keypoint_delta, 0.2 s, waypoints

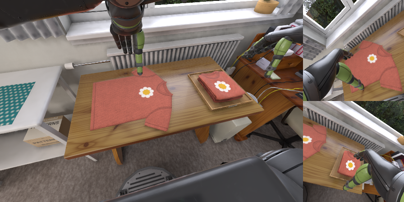R 369 242 359, -16 99 -5, -9 3 100, 96, tips 15 -12 123, 21 106 124, 4 106 125, -13 107 122, -28 104 102. L -48 205 327, 0 100 0, 25 0 -97, 96, tips 15 12 123, 21 -106 124, 4 -106 125, -13 -107 122, -28 -104 102. Base. Head -14 52. Camera 506, 0 78 62, 100 0 0

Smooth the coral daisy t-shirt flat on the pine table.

R503520515484495496491499496 L500500500500499500500499500 B500500500
